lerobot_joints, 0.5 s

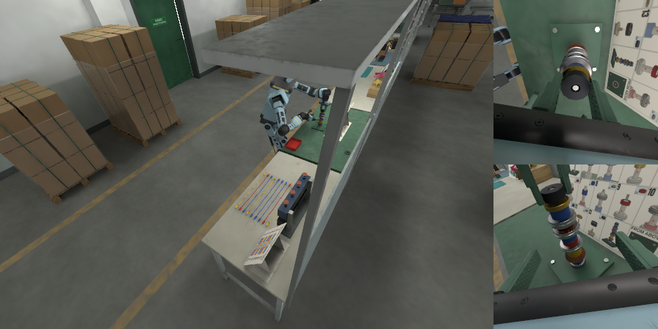R joints 45 55 -57 136 4 -38 -128, 441 -109 995, 74 60 -31, 63 -78 0, 110. L joints 89 -3 -56 73 60 -116 123, 501 -34 1044, -1 0 -100, 86 -51 -1, 39. Torso joints 478. Base. Camera 442 -2267 2272, -28 67 -69, 94 32 -7
{"right_j1.pos": 45.4, "right_j2.pos": 54.9, "right_j3.pos": -57.2, "right_j4.pos": 135.6, "right_j5.pos": 4.2, "right_j6.pos": -38.4, "right_j7.pos": -128.2, "right_grip.pos": 100, "left_j1.pos": 88.7, "left_j2.pos": -3.2, "left_j3.pos": -55.9, "left_j4.pos": 73.5, "left_j5.pos": 60.4, "left_j6.pos": -116.3, "left_j7.pos": 123.3, "left_grip.pos": 35, "t1.pos": 477.6, "forward.pos": 0.0, "left.pos": 0.0, "turn_left.pos": 0.0}

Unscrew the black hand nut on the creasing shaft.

{"right_j1.pos": 45.4, "right_j2.pos": 54.9, "right_j3.pos": -57.2, "right_j4.pos": 135.6, "right_j5.pos": 4.2, "right_j6.pos": -38.4, "right_j7.pos": -128.2, "right_grip.pos": 100, "left_j1.pos": 88.7, "left_j2.pos": -3.2, "left_j3.pos": -55.9, "left_j4.pos": 73.5, "left_j5.pos": 60.3, "left_j6.pos": -116.3, "left_j7.pos": 123.3, "left_grip.pos": 53, "t1.pos": 477.6, "forward.pos": 0.0, "left.pos": 0.0, "turn_left.pos": 0.0}
